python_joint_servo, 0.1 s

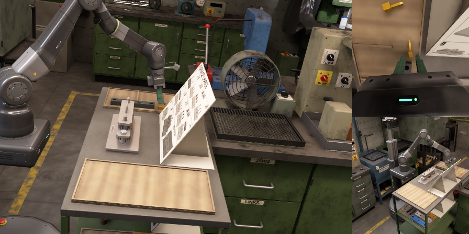R joints -33 46 73 -7 50 29, 616 267 58, 21 3 -98, 15 -99 0, 28. Torso joints 480. Base. Camera 540 -1416 737, 9 91 -41, 99 -3 13
arm.servo_j([-0.584, 0.800, 1.282, -0.117, 0.871, 0.505])
arm.gripper.move(0.028)
torso.move(0.480)
base.move(0.000, 0.000, 0.000)

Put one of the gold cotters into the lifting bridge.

arm.servo_j([-0.581, 0.810, 1.286, -0.119, 0.857, 0.500])
